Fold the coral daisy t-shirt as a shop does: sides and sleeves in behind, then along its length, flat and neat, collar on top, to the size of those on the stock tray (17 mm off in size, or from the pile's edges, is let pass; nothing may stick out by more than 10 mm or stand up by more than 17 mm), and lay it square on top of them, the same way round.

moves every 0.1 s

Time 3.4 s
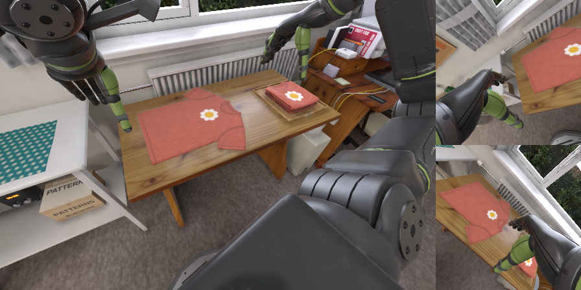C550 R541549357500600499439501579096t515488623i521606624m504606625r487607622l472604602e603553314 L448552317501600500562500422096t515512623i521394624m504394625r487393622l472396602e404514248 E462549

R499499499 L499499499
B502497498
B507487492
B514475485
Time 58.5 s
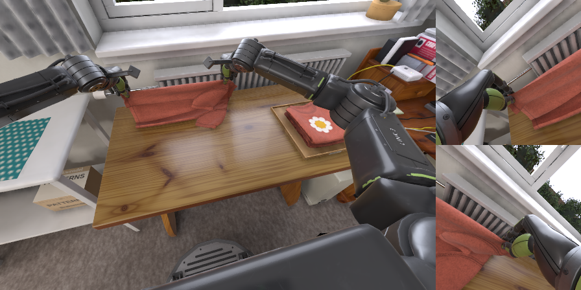C552 R504590400492595529477470592000t517538625i522550626m503547625r487547622l472549610e578560322 L415590378493595529523530408000t516460625i522446627m503453626r487453622l473451610e388546274 E486552

R504508485502500500500 L503507485503500501500
R503510485503500500500 L503509485502500501500
R504512485503500501500 L503511486502500501500
R504513486502500501500 L503513486503500500500
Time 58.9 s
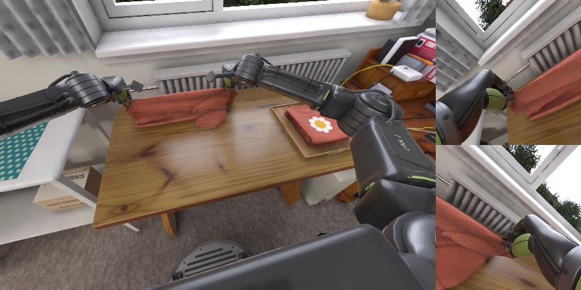C552 R505595394491594533477466591000t517538625i522551626m503547625r487547622l472549610e583564320 L417595372491594533523534409000t516460625i522446627m503453626r487453622l473451610e385548270 E486552

R503513487502500500500 L503513486503500500500i496528486
R503513488503500500500 L503513487503500501500e495506495
R503514489503500500500 L502513489
R503514489502500500500 L502513490502500501500
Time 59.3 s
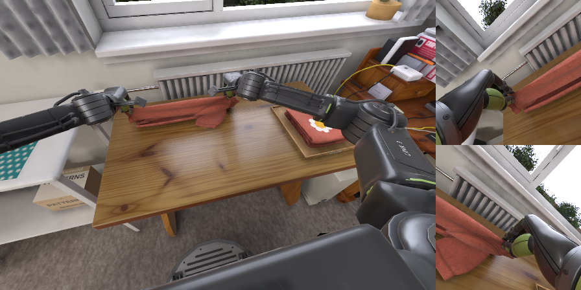C552 R506601389491592537477462590000t517538625i522551626m503547625r487547622l472549610e587568317 L418601367491593536523538410000t517460625i522446627m503453626r487453622l473451610e382552268 E486552

R503513490502500501500 L502513490502500500500
R503512491502500501500 L502512490502500500500
R502512491502500500500 L502511491502500501500
R502511492 L501511493502500501500
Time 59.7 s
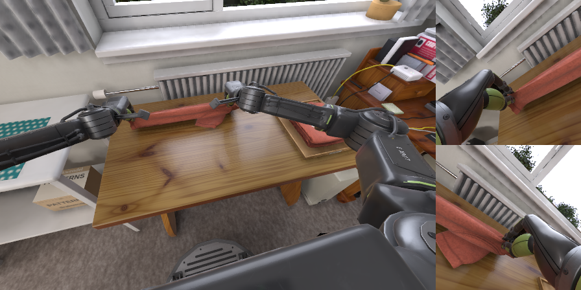C552 R507607386490591539477459589000t517538625i522551626m503547625r487547622l472549610e589572315 L419607364490591539522541411000t517460625i522446627m503453626r487453622l473451610e381556265 E486552

R502510493501500500500 L501510494502500500500
R501508495 L501508495
R501507496501500500500 L500506495501500500500
R501503497501500500500 L500503497
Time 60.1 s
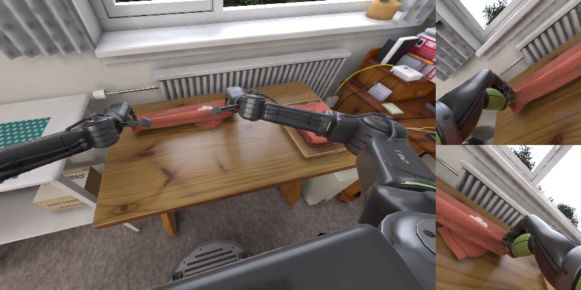C552 R507611384490591541478458588000t517538625i522551626m503547625r487547622l472549610e590574313 L419611362490591541522542412000t517460625i522446627m503453626r487453622l473451610e380559264 E486552

hold
hold
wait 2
R501500498 L500500497
R501502497 L501502496
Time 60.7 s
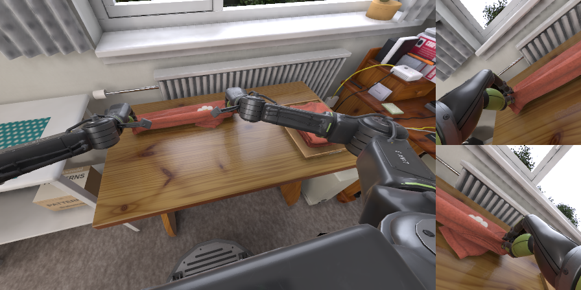C552 R508611384490591541478458588000t517538625i522551626m503547625r487547622l472549610e591575313 L419611362490591541522542412000t517460625i522446627m503453626r487453622l473451610e380559264 E486552

R501504495 L501503495
R502504494 L501503494
R502503493e503499498 L501504493
R502503492e503499498 L502504492
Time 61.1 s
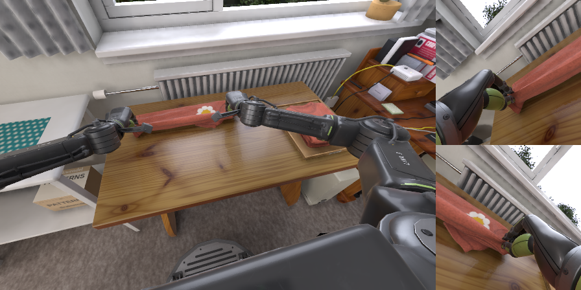C552 R508613381490591541478458588000t517538625i522551626m503547625r487547622l472549610e592576312 L420613359490591541522542412000t517460625i522446627m503453626r487453622l473451610e380561263 E486552

R502503491e504501497 L502504491
R503504490 L502503490
R503503490 L502502490
R502502490 L502502490
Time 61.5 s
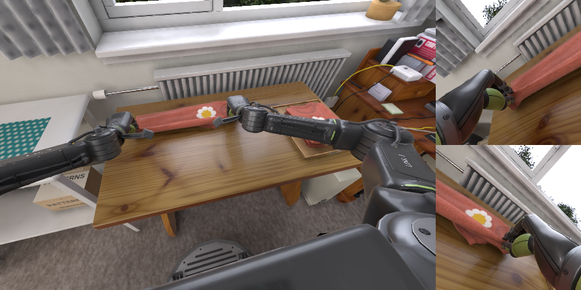C552 R509615378490591541478458588000t517538625i522551626m503547625r487547622l472549610e594576311 L421615355490591541522542412000t517460625i522446627m503453626r487453622l473451610e379562261 E486552

R502502490 L502502490
R503502491 L502502490
R502501491 L501501491
R502500492 L501500492
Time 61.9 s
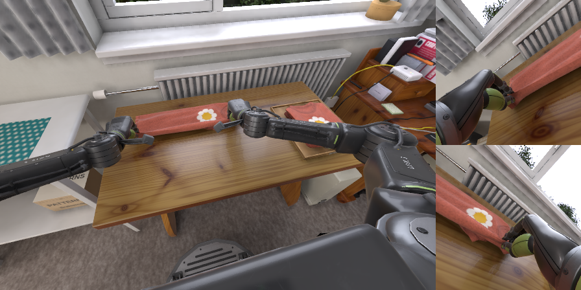C552 R510616373489591541478458588000t517538625i522551626m503547625r487547622l472549610e595577309 L422616351490591541522542412000t517460625i522446627m503453626r487453622l473451610e378563259 E486552

R502500493 L501500494e500498500
R502500495 L501500495
R501500497 L501499497
L500500498
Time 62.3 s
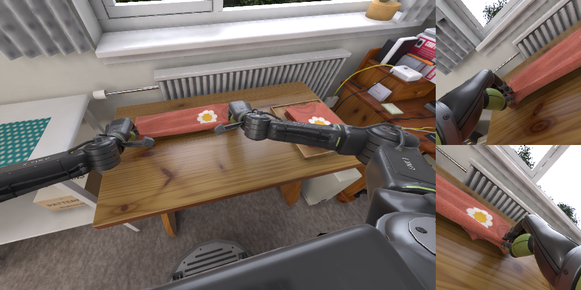C552 R511617372489591541478458588000t517538625i522551626m503547625r487547622l472549610e596577309 L422617350490591541522542412000t517460625i522446627m503453626r487453622l473451610e377563259 E486552

hold
L500499499
hold
R501499498 L501499497
R501500496 L501500496
R502501494 L501501494
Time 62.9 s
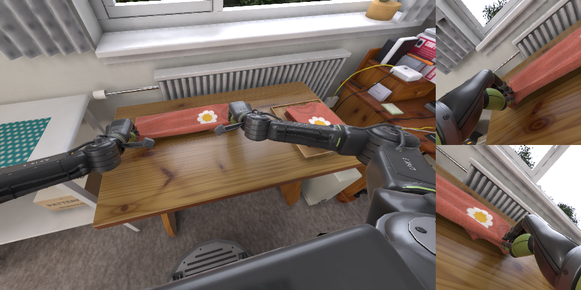C552 R511617371489591541478458588000t517538625i522551626m503547625r487547622l472549610e596578308 L423617349490591541522542412000t517460625i522446627m503453626r487453622l473451610e377563259 E486552

R502501493 L501501493
R502501492 L501501492
R502501492 L501501492
R502501492 L502501491
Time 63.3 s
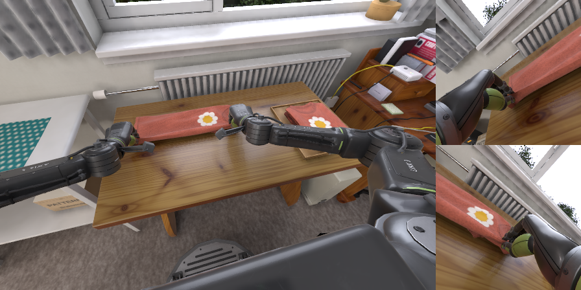C552 R511618368489591541478458588000t517538625i522551626m503547625r487547622l472549610e598578307 L423618346490591541522542412000t517460625i522446627m503453626r487453622l473451610e377564257 E486552

R502501492 L502501491
R502501492 L501501492
R502501492 L501501493
R502501494 L502500494
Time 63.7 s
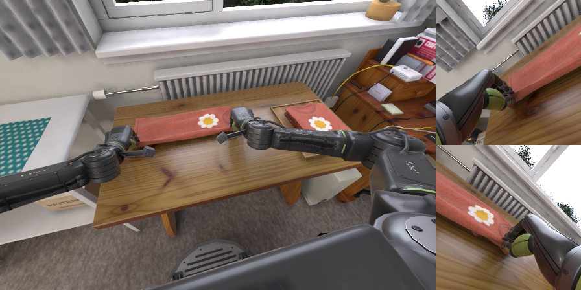C552 R512619365489591541478458588000t517538625i522551626m503547625r487547622l472549610e599579306 L424619343490591541522542412000t517460625i522446627m503453626r487453622l473451610e376565256 E486552

R502500495 L501500495
hold
hold
hold
hold
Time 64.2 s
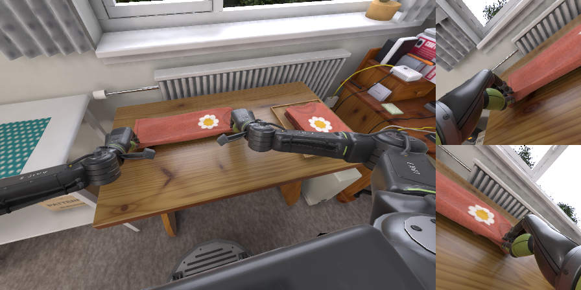C552 R513619364489591541478458588000t517538625i522551626m503547625r487547622l472549610e599579305 L424619342490591541522542412000t517460625i522446627m503453626r487453622l473451610e376565255 E486552

R500499498498500499500t504538479i497479489m501493495r500503500l500503500 L501499498498500500500t504461478i497524489m502509494r500498500l499498500
R500499497496500499500t501517492i499497497m500508499r499512501l498513501 L501499497496500500500t501485492i498506496m500493499r499489501l497487501
R501499497496500499500t499488500i499518500m500522501r498529502l499525501e500493503 L501499496496500499500t498515500i499483500m499480500r499479501l497477501
R501499497496500499500t498476501i499523500m501524502r499526500l501525500 L501499496496500499500t498525500i499483499m499478500r500477500l501478500
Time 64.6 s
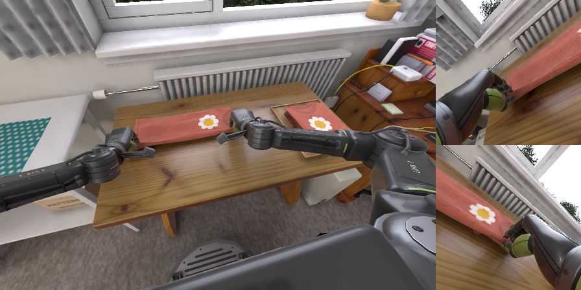C552 R513619363491593537477462590001t517540623i522557626m503557624r486561623l470562611e599578306 L425619341491593537523538410002t517459623i521441626m504444625r487442623l470438611e376564256 E486552

R501499497495500499500t498472501i499524499m502517500r501516499 L500499496495500499500t498529500i500479498m500482499r501485499l502485499
R500499496495500499500t499485500i500512499m501512500r502506498l502508498 L501499497495500499500t499515500i500489499m500487499r501490499l501491499
R500498496495500499500t500496500i500503500m500506500 L501499497495500499500t500504500m500493500r500494499l501495499e500492503
R500498496495500499500t500501500i500499500 L501499497495500499500t500499500
